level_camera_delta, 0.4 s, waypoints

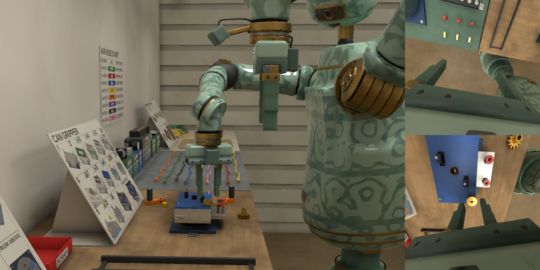R 15 275 1096, 0 100 0, 97 0 22, 33. L 106 60 720, 0 100 0, 8 0 100, 110. Base. Camera 384, 0 12 99, 100 0 0

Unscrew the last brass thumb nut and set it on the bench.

R500521501500548500500 L500500501
